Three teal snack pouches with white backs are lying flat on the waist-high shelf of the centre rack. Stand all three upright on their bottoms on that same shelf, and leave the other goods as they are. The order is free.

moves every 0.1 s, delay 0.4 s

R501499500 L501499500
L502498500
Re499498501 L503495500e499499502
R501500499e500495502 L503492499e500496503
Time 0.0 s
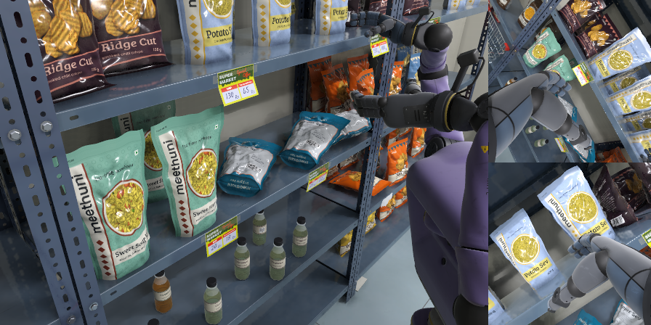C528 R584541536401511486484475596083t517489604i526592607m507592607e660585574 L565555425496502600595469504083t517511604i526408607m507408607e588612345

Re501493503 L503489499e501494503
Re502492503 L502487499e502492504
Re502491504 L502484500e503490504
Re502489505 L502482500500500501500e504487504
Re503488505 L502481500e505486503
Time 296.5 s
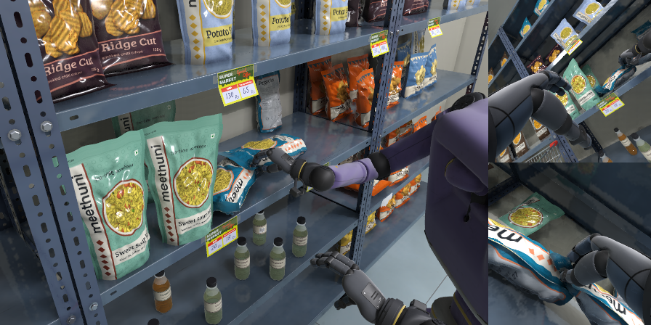C528 R509639512427550546457414527000t517531607i526544608m507544608e611652532 L542643393437553557541585467083t517511604i526408607m507408607e643650328

hold
Rt505528486
hold
hold
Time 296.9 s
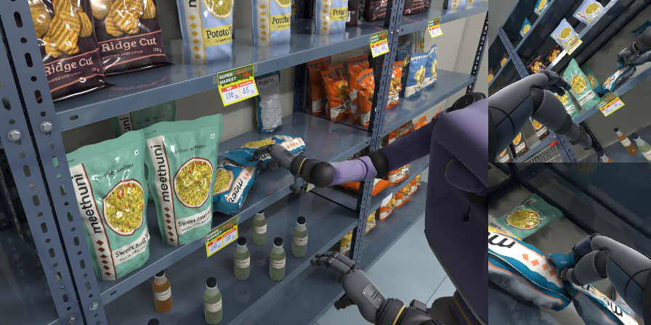C528 R509635512427550546458413527000t515534606i526545608m507545608e610650533 L542643393437553557541585467083t517511604i526408607m507408607e643650328

hold
hold
hold
Ri500478486
hold
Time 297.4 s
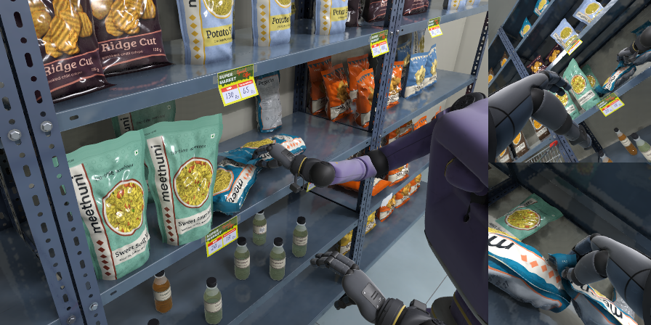C528 R509635512427550546457414527000t516535606i526546608m507546608e610650533 L542643393437553557541585467083t517511604i526408607m507408607e643650328

R501498500
R502492501498500503500
R503484503495500506500
R505477505492500508500
R507471507490500511500
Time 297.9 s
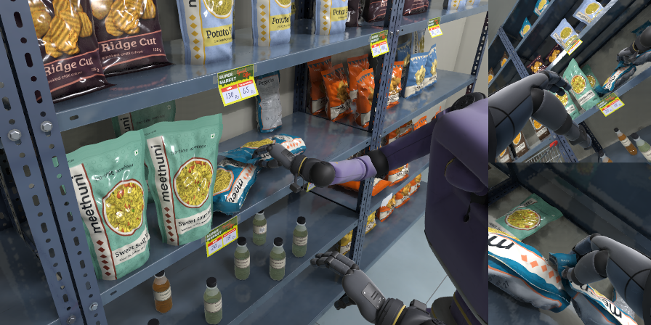C528 R509635512427550546457414527000t516536606i526546608m507546608e610650533 L542643393437553557541585467083t517511604i526408607m507408607e643650328

R508468508488501512500
R509468510488501513500
R511469510488500513500e499497504
R512470512488500512500
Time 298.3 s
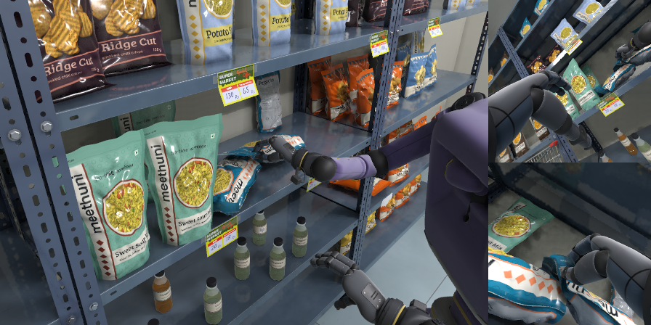C528 R510628513422547542466413535000t518535606i526546609m507546609e610650534 L542643393437553557541585467083t517511604i526408607m507408607e643650328

R513471515488501512500
R513473515489501513500
R514474516489501513500
R516475517488500513500
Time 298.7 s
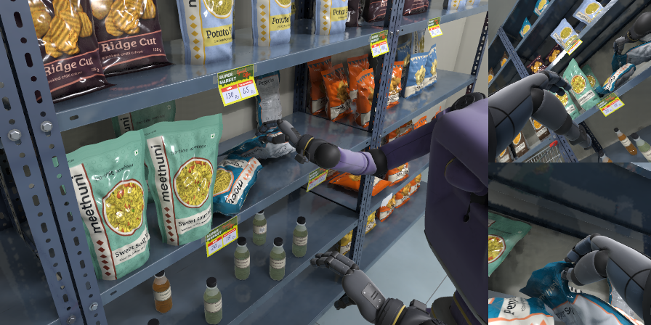C528 R514615517414538535482415550000t516534606i526547609m507547609e610650535 L542643393437553557541585467083t517511604i526408607m507408607e643650328

R517476519488500513500
R518477520488501512500e503500507
R519479521488501512500
R519481522488501513500
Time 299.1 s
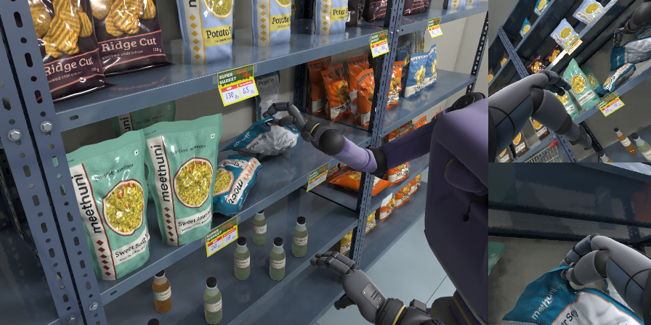C528 R519604524409527530499424565000t517534606i526546609m507546609e611650536 L542643393437553557541585467083t517511604i526408607m507408607e643650328

R520483523488501513500
R521484524489500512500
R522485525489500512500
R522486527488501512500e508503507
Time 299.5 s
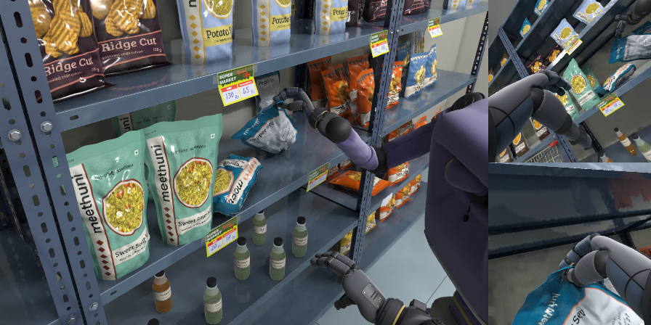C528 R527595533405515527512438577000t514534606i526544608m507544608e612650539 L542643393437553557541585467083t517511604i526408607m507408607e643650328

R523488527488501513500e508503508
R524490528488501513500e509504507
R524491528488501512500
R525492528489501512500
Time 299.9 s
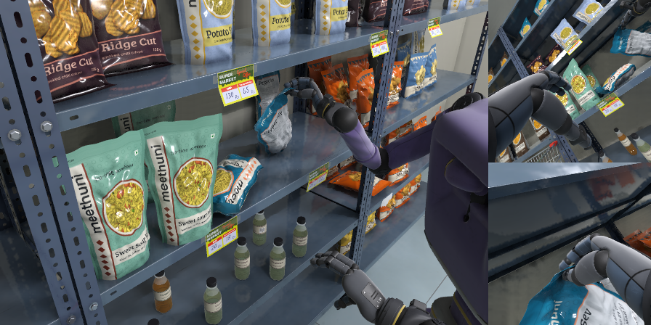C528 R536588544404502527523455586000t513535605i526543607m507543607e616652541 L542643393437553557541585467083t517511604i526408607m507408607e643650328

R523494526490500511500t508523488
R521495524491500509500
R518497521492501508500
R515496518494501507500e506502504
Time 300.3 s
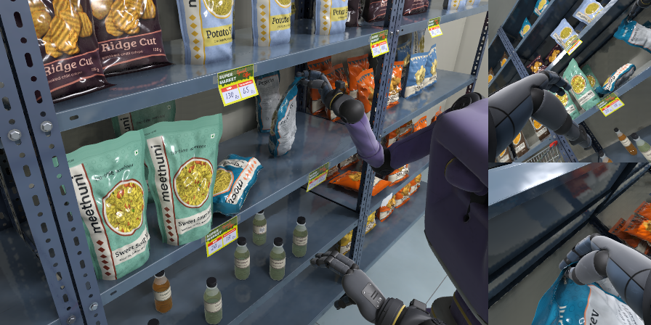C528 R546584556405489529531476592000t512540604i526546608m507546608e620654544 L542643393437553557541585467083t517511604i526408607m507408607e643650328

R512497514495501505500e505502504
R510498511496500504500e504501502
R507499507497500504500
R506497505
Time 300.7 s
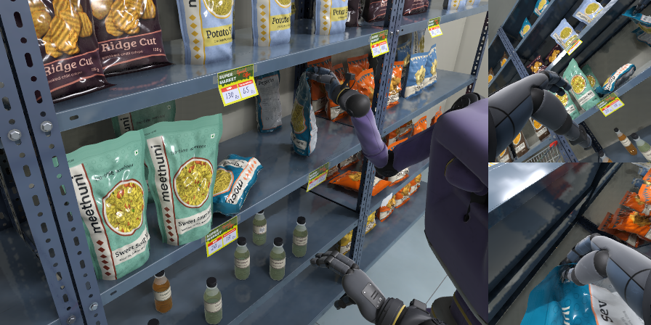C528 R554583566407480531533493594000t514535605i526546608m507546608e624656545 L542643393437553557541585467083t517511604i526408607m507408607e643650328

R504498502499500501500
R502498500
hold
hold
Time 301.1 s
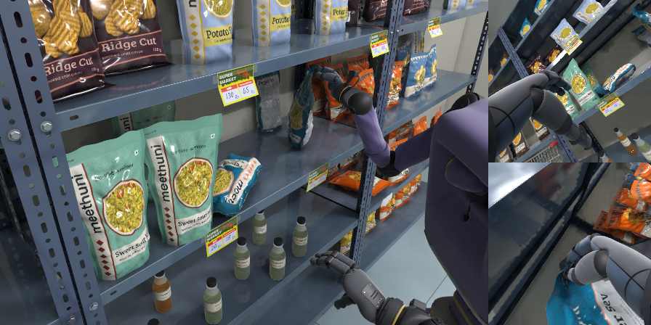C528 R558583570409476533534499594000t514537605i526546609m507546609e627657547 L542642393437553557541585467083t517511604i526408607m507408607e643650328

hold
hold
hold
R501497499
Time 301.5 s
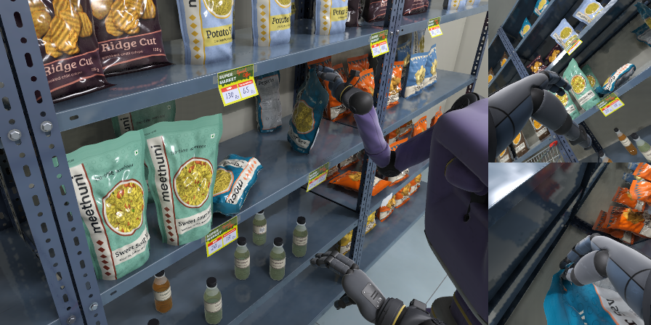C528 R558583571409476533534500594000t517534606i526547609m507547609e627657547 L542643393437553557541585467083t517511604i526408607m507408607e643650328

hold
R502498499
hold
hold
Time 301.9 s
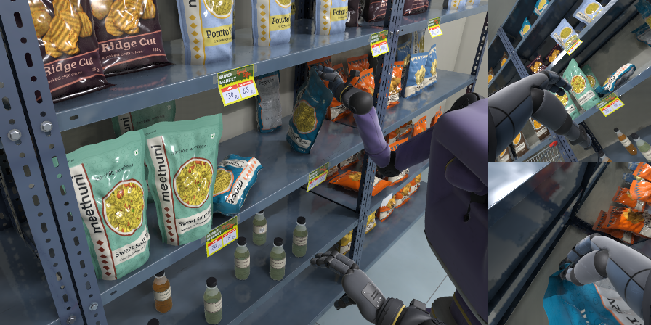C528 R558583571409476533534500594000t517533606i526546608m507546608e627657547 L542643393437553557541585467083t517511604i526408607m507408607e643650328

hold
Rt504533484i500481488m500489494
Ri500482489
hold
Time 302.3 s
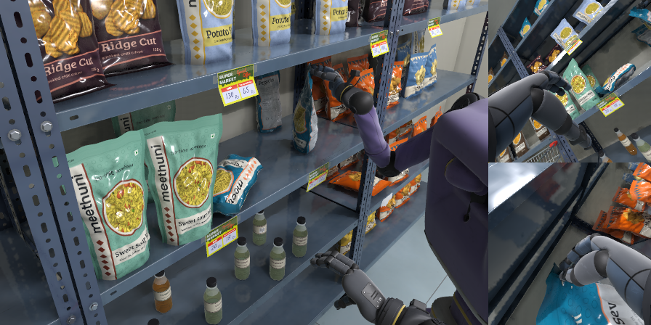C528 R558583570409476533534500594000t516530607i526543607m507543607e627657547 L542643393437553557541585467083t517511604i526408607m507408607e643650328

R501498500
hold
hold
Rt500530485
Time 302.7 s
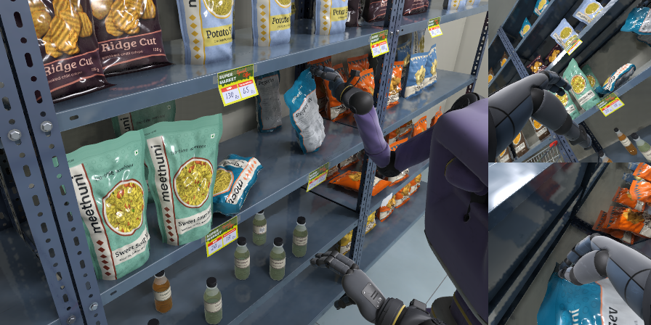C528 R558583570409476533534500594000t521533606i526541606m507541606e627657547 L542643393437553557541585467083t517511604i526408607m507408607e643650328

hold
hold
hold
hold
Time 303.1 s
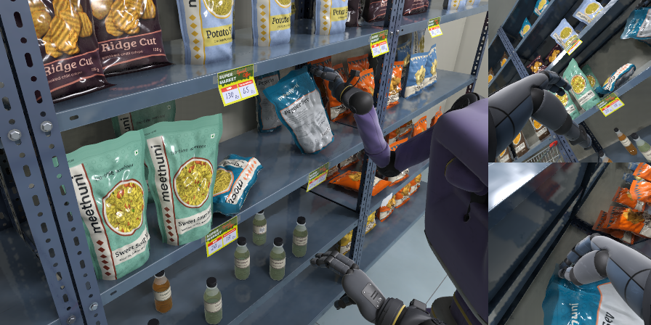C528 R558583570409476533534500594000t521533606i526541606m507541606e627657547 L542643393437553557541585467083t517511604i526408607m507408607e643650328

Ri500484490
hold
hold
hold
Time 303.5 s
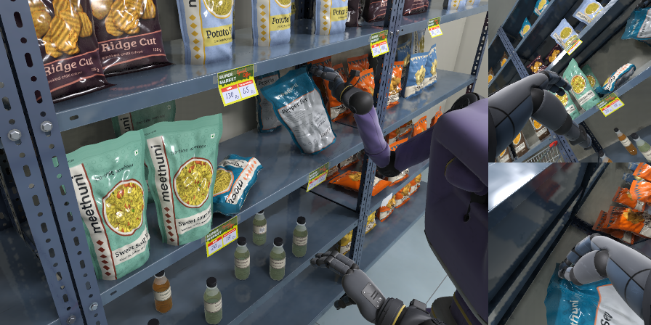C528 R558583570409476533534500594000t521533606i526540606m507540606e627657547 L542643393437553557541585467083t517511604i526408607m507408607e643650328

hold
Rm500492496
hold
hold
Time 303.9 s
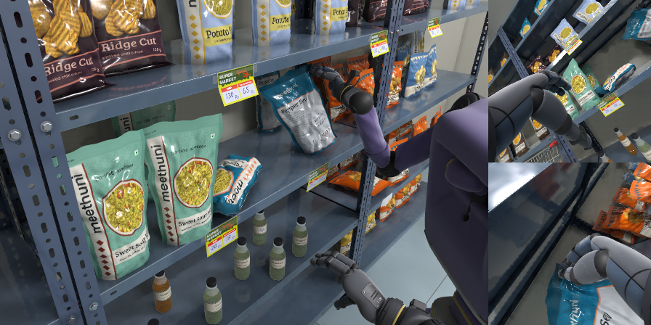C528 R558583570409476533534500594000t521533607i526540605m507540605e627657547 L542643393437553557541585467083t517511604i526408607m507408607e643650328

hold
hold
hold
hold
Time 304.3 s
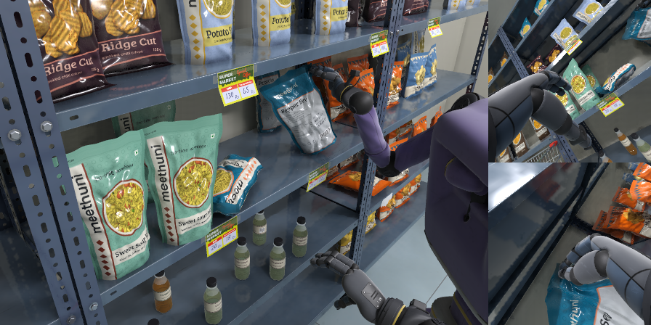C528 R558583570409476533534500594000t521533607i526540606m507540605e627657547 L542643393437553557541585467083t517511604i526408607m507408607e643650328

hold
hold
hold
hold
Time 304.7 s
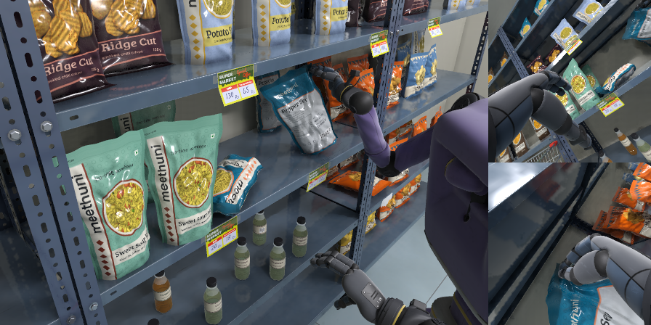C528 R558583570409476533534500594000t521533607i526540606m507540606e627657547 L542643393437553557541585467083t517511604i526408607m507408607e643650328

hold
hold
hold
hold
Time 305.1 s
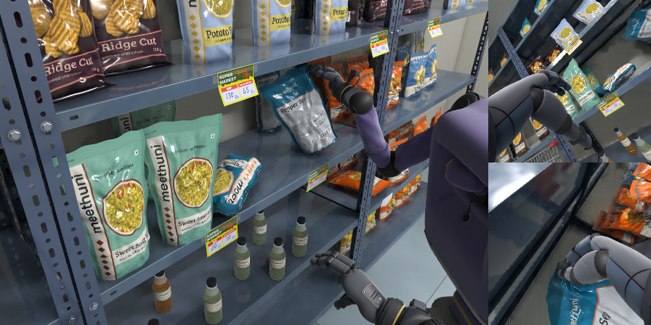C528 R558583570409476533534500594000t521533607i526540606m507540606e627657547 L542643393437553557541585467083t517511604i526408607m507408607e643650328

hold
hold
hold
hold
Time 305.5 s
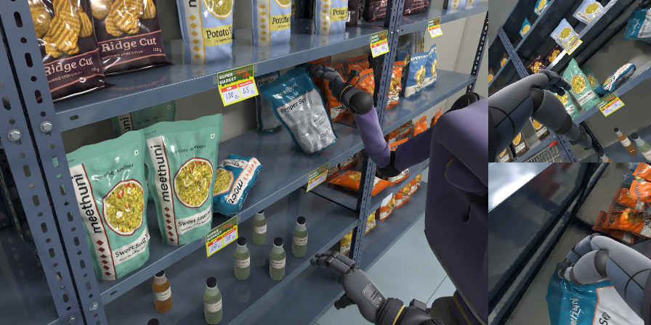C528 R558583570409476533534500594000t522532607i526540606m507540606e627657547 L542643393437553557541585467083t517511604i526408607m507408607e643650328

hold
hold
hold
hold
hold
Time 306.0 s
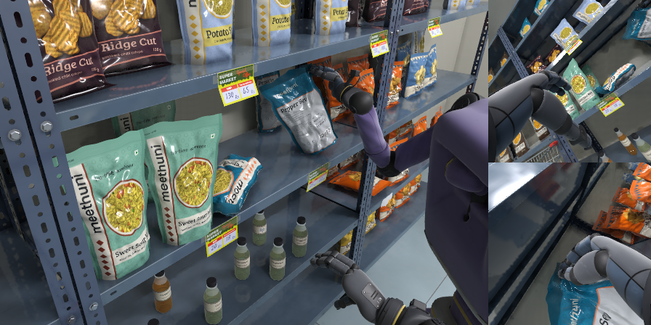C528 R558583570409476533534500594000t522532607i526540606m507540606e627657547 L542643393437553557541585467083t517511604i526408607m507408607e643650328

hold
hold
hold
hold
hold
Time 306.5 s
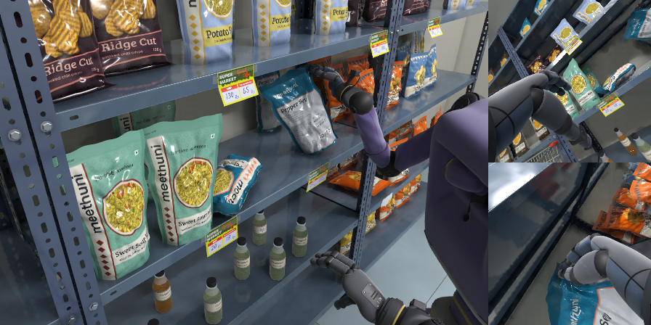C528 R558583570409476533534500594000t521532607i526540606m507540606e627657547 L542643393437553557541585467083t517511604i526408607m507408607e643650328

hold
hold
hold
hold
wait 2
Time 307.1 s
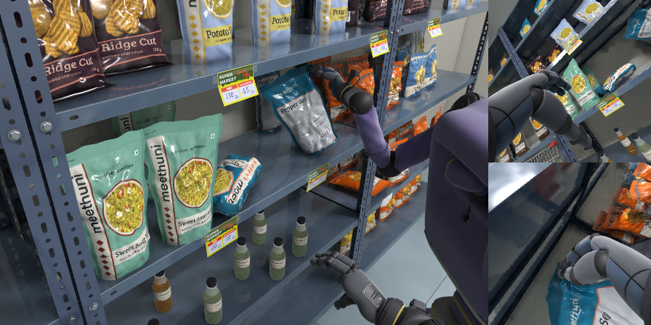C528 R558583570409476533534500594000t521532607i526540606m507540606e627657547 L542643393437553557541585467083t517511604i526408607m507408607e643650328

hold
hold
hold
hold
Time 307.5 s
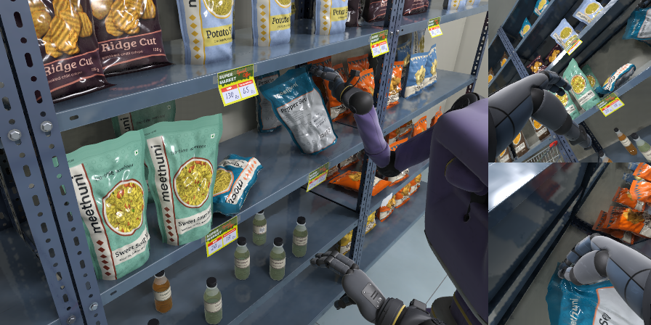C528 R558583570409476533534500594000t522532607i526540606m507540606e627657547 L542643393437553557541585467083t517511604i526408607m507408607e643650328

hold
hold
hold
hold
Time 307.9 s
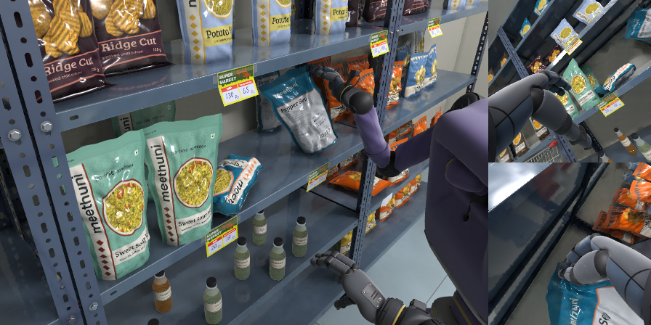C528 R558583570409476533534500594000t521532607i526540606m507540606e627657547 L542643393437553557541585467083t517511604i526408607m507408607e643650328

hold
hold
hold
hold
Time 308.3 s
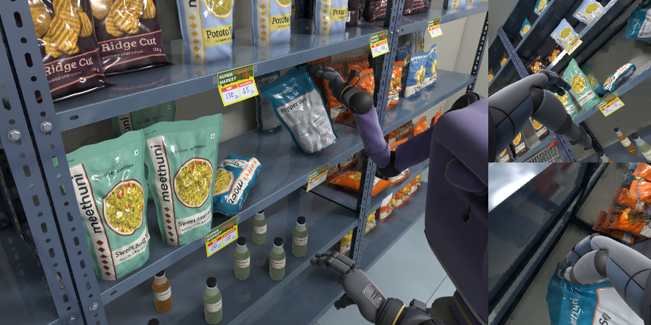C528 R558583570409476533534500594000t521532607i526540606m507540606e627657547 L542643393437553557541585467083t517511604i526408607m507408607e643650328

hold
hold
hold
hold
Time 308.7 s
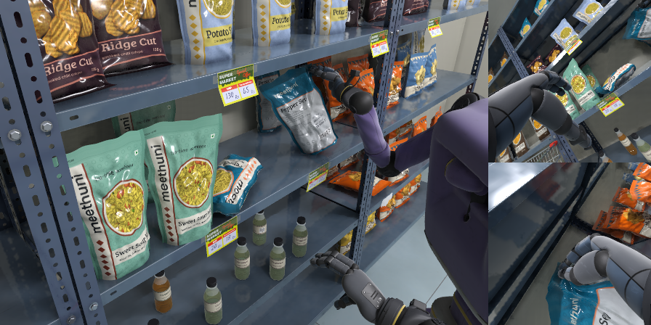C528 R558583570409476533534500594000t521532607i526540606m507540606e627657547 L542643393437553557541585467083t517511604i526408607m507408607e643650328

hold
hold
hold
hold
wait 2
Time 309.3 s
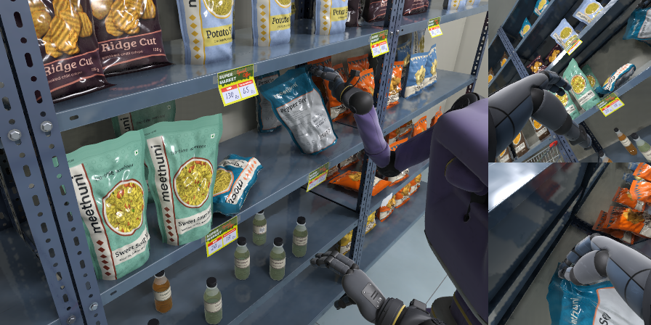C528 R558583570409476533534500594000t521532607i526540606m507540606e627657547 L542643393437553557541585467083t517511604i526408607m507408607e643650328

hold
hold
hold
hold
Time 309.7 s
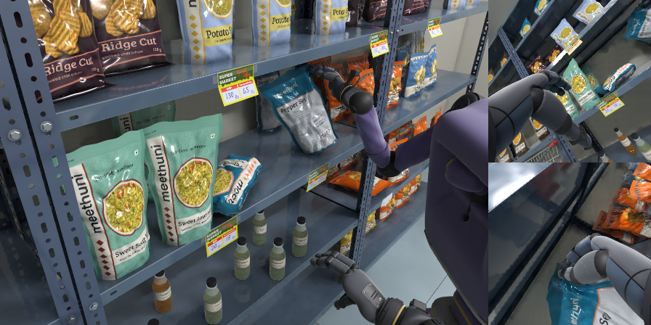C528 R558583570409476533534500594000t522532607i526540605m507540605e627657547 L542643393437553557541585467083t517511604i526408607m507408607e643650328

hold
hold
hold
hold
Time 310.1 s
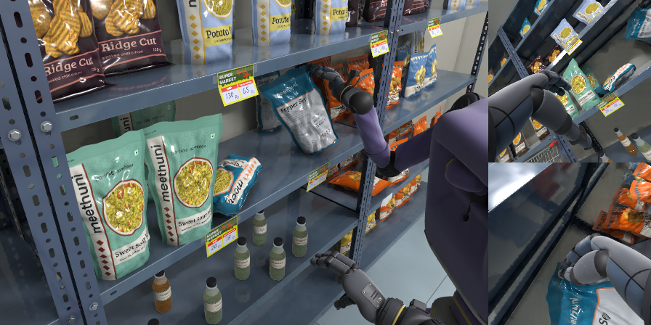C528 R558583570409476533534500594000t521532607i526540605m507540605e627657547 L542643393437553557541585467083t517511604i526408607m507408607e643650328

hold
hold
hold
hold
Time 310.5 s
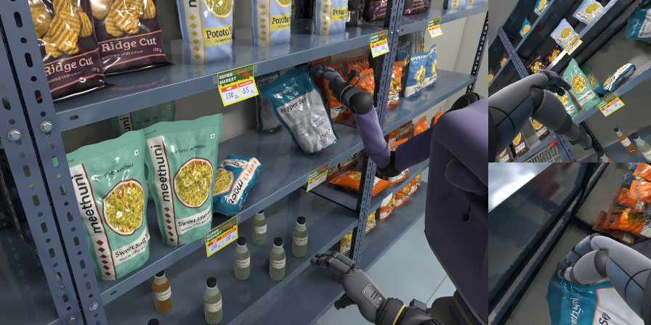C528 R558583570409476533534500594000t521532607i526540605m507540605e627657547 L542643393437553557541585467083t517511604i526408607m507408607e643650328

hold
hold
hold
hold
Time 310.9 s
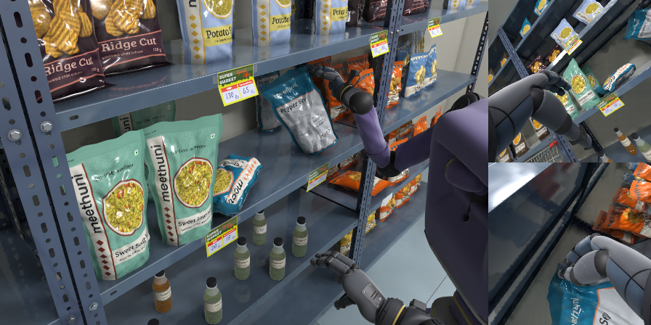C528 R558583570409476533534500594000t522532607i526540605m507540605e627657547 L542643393437553557541585467083t517511604i526408607m507408607e643650328

hold
hold
hold
hold
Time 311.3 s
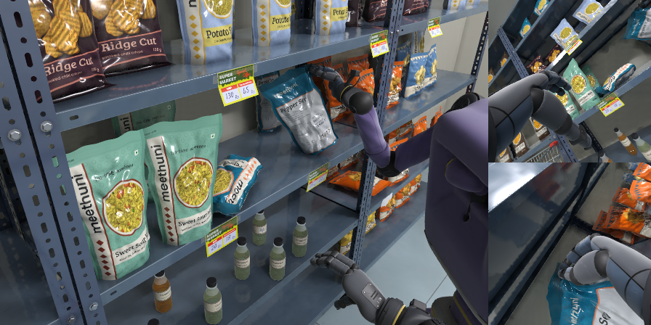C528 R558583570409476533534500594000t521532607i526540605m507540605e627657547 L542643393437553557541585467083t517511604i526408607m507408607e643650328

hold
hold
hold
hold
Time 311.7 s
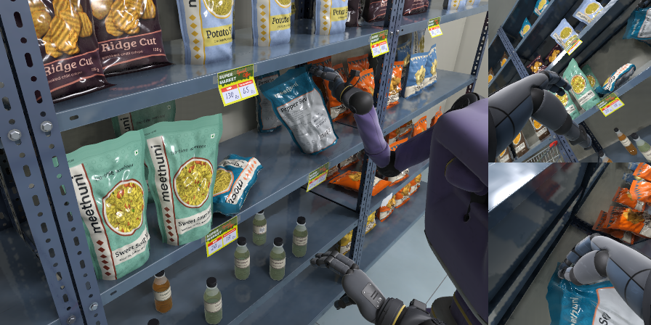C528 R558583570409476533534500594000t522532607i526540605m507540605e627657547 L542643393437553557541585467083t517511604i526408607m507408607e643650328

hold
hold
hold
hold
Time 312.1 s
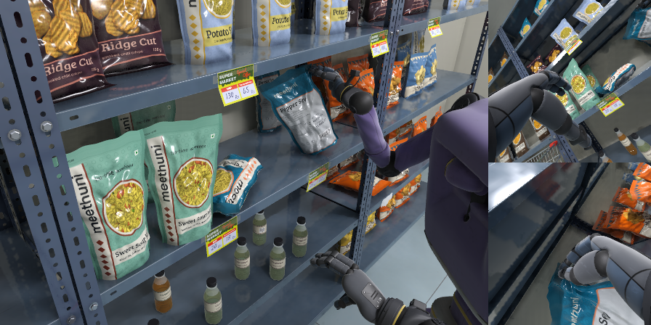C528 R558583570409476533534500594000t521532607i526540605m507540605e627657547 L542643393437553557541585467083t517511604i526408607m507408607e643650328

hold
hold
hold
hold
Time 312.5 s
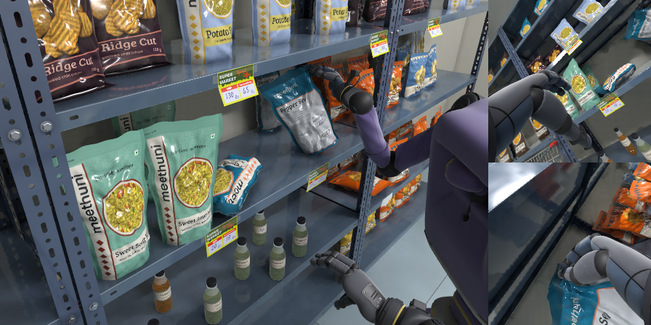C528 R558583570409476533534500594000t522532607i526540605m507540605e627657547 L542643393437553557541585467083t517511604i526408607m507408607e643650328

hold
hold
hold
hold
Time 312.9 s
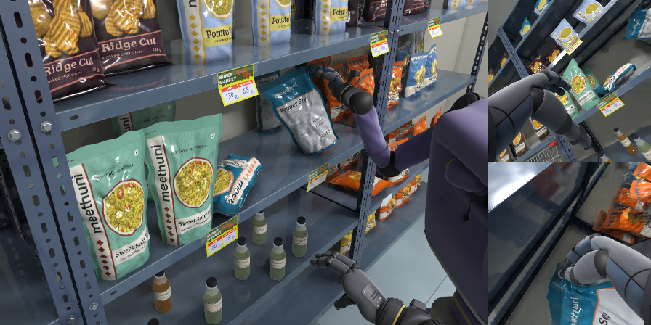C528 R558583570409476533534500594000t521532607i526540605m507540605e627657547 L542643393437553557541585467083t517511604i526408607m507408607e643650328

hold
hold
hold
hold
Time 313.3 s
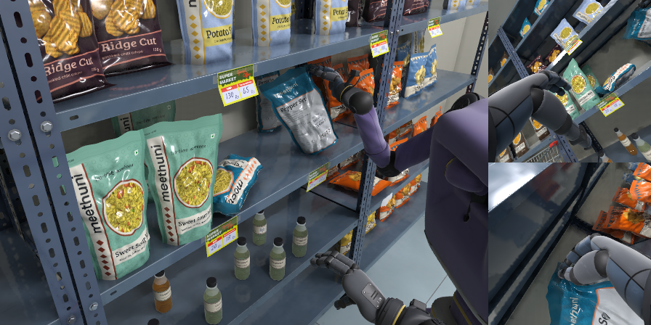C528 R558583570409476533534500594000t521532607i526540605m507540605e627657547 L542643393437553557541585467083t517511604i526408607m507408607e643650328

hold
hold
hold
hold
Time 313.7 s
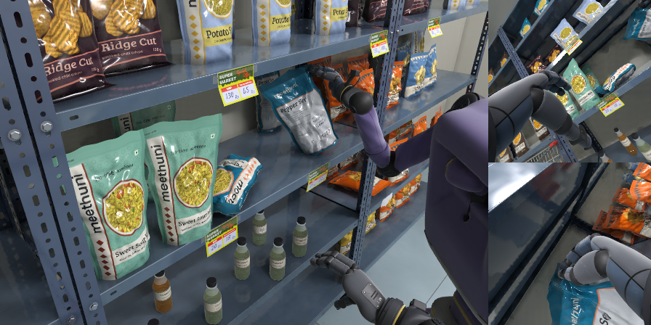C528 R558583570409476533534500594000t522532607i526540605m507540605e627657547 L542643393437553557541585467083t517511604i526408607m507408607e643650328

hold
hold
hold
hold
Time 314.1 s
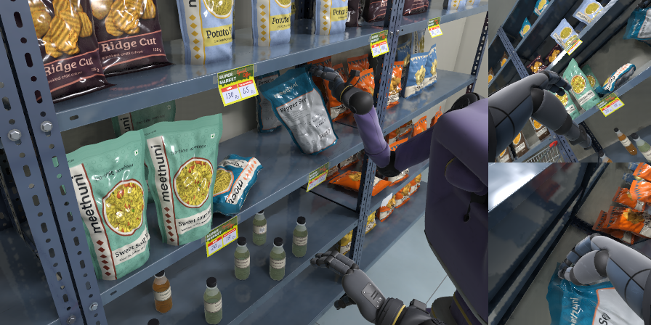C528 R558583570409476533534500594000t521532607i526540605m507540605e627657547 L542643393437553557541585467083t517511604i526408607m507408607e643650328

R501496500500500501500
R500495500500500502500
R499494500501499503500
R498494500501498503500
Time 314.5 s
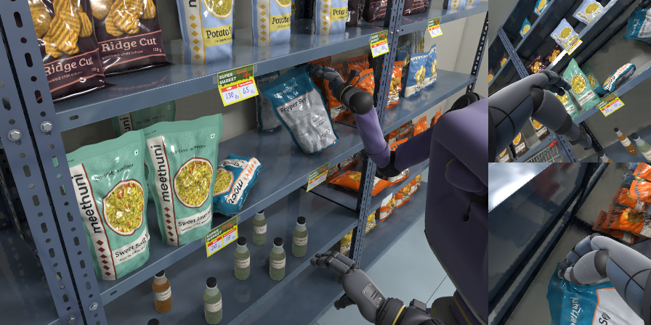C528 R558583570409476533534500594000t521532607i526540605m507540605e627657547 L542643393437553557541585467083t517511604i526408607m507408607e643650328

R498495502500498502500
R497497503500498501500
R495498505500498501500
R494498507500498501500
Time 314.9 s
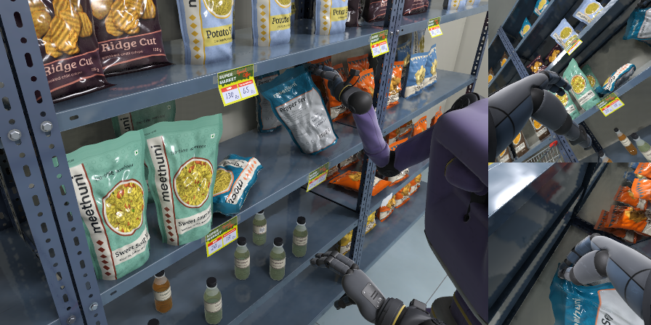C528 R557581570409473532533500594000t521532607i526540605m507540605e626657546 L542643393437553557541585467083t517511604i526408607m507408607e643650328

R493497508500498501500
R493498508500498501500
R494498507500498501500e501496507
R494498506500498500500e501496507
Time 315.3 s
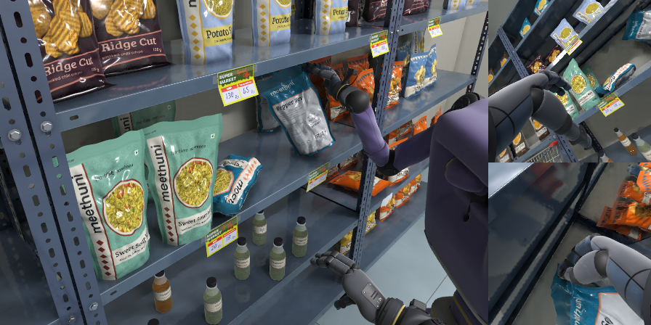C528 R555581572409472529530500595000t521532607i526540605m507540605e626657547 L542643393437553557541585467083t517511604i526408607m507408607e643650328

R496498505500498500500e500498503
R498497503e499499501
hold
R501498500
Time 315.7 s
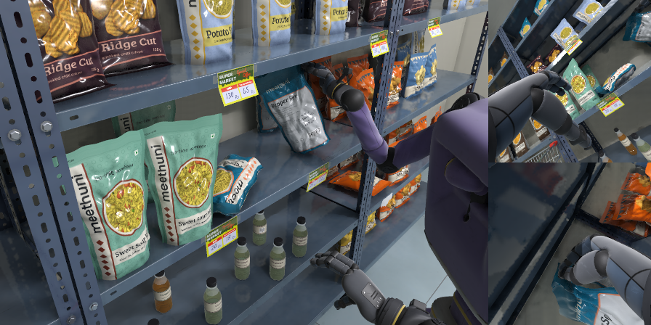C528 R551581575408471526527500596000t521532607i526540605m507540605e626655549 L542643393437553557541585467083t517511604i526408607m507408607e643650328

hold
hold
hold
hold
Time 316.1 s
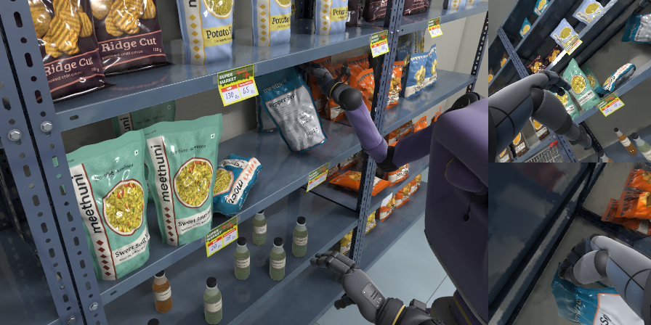C528 R550581577408471525526500597000t521532607i526540605m507540605e627655550 L542643393437553557541585467083t517511604i526408607m507408607e643650328

hold
hold
hold
hold
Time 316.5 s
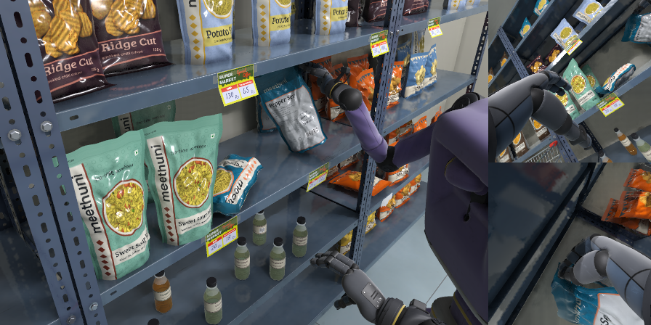C528 R550581577408471525526500597000t521532607i526540605m507540605e627655550 L542643393437553557541585467083t517511604i526408607m507408607e643650328

hold
hold
hold
hold
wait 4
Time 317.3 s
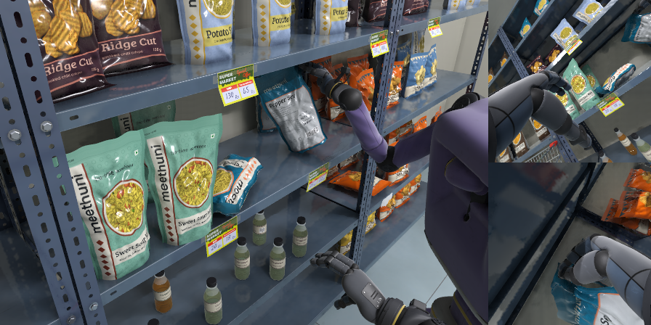C528 R550581577408471525526500597000t521532607i526540605m507540605e627655550 L542643393437553557541585467083t517511604i526408607m507408607e643650328

hold
hold
hold
hold
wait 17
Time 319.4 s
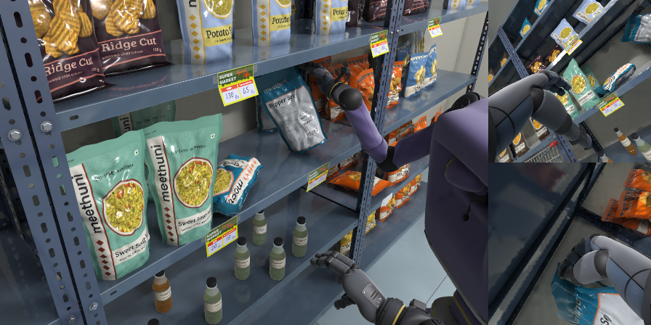C528 R550581577408471525526500597000t521532607i526540605m507540605e627655550 L542643393437553557541585467083t517511604i526408607m507408607e643650328

hold
hold
hold
hold
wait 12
